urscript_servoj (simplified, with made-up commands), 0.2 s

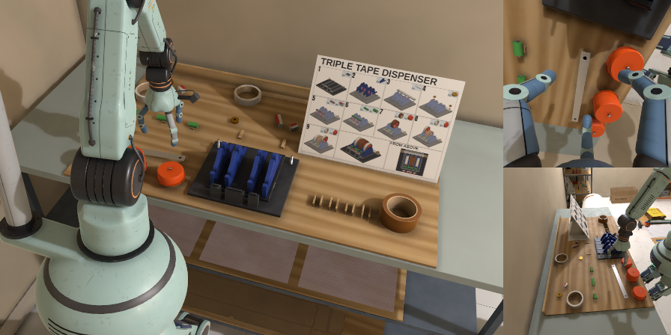R joints -12 15 127 -4 31 -152, 355 77 129, 0 -1 -100, -97 22 0, 103, tips 0 -59 147, 51 30 147, -51 30 147. Torso joints 280. Base. Camera -612 -478 1035, 69 21 -69, 32 -95 3
servoj([-0.2103, 0.2611, 2.2121, -0.0641, 0.5401, -2.6526])
rq_move(71)
set_thumb([0.000, -0.059, 0.147])
set_index([0.051, 0.030, 0.147])
set_middle([-0.051, 0.030, 0.147])
set_torso([0.280])
set_base([0.000, 0.000, 0.0000])

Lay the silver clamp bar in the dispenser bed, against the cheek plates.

servoj([-0.2910, 0.2853, 2.1956, -0.0680, 0.5345, -2.7073])
rq_move(56)
set_thumb([0.000, -0.064, 0.147])
set_index([0.055, 0.032, 0.147])
set_middle([-0.054, 0.032, 0.147])
set_base([0.000, 0.000, 0.0001])
